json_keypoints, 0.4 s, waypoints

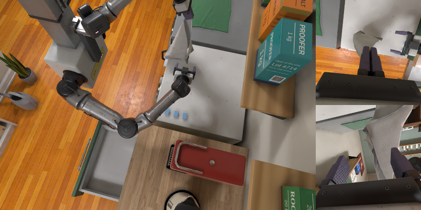R 605 46 1059, 0 91 -42, -100 0 0, 86. L 565 204 1275, 45 0 -89, 3 -100 2, 2. Base. Camera 598 -535 2036, -8 32 -94, 97 24 0
{"right": {"points": [605.6, -62.5, 1109.7, 658.3, 46.2, 1058.7, 552.5, 46.2, 1059.1]}, "left": {"points": [510.8, 204.0, 1382.2, 565.5, 192.6, 1275.4, 564.9, 214.8, 1275.0]}, "base": [0.0, 0.0, 0.000]}

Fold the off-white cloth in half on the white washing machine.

{"right": {"points": [605.9, -62.5, 1109.9, 658.5, 46.2, 1058.8, 552.7, 46.2, 1059.2]}, "left": {"points": [510.8, 204.1, 1382.3, 565.4, 193.5, 1275.5, 564.9, 213.9, 1275.1]}, "base": [0.1, 0.1, 0.000]}
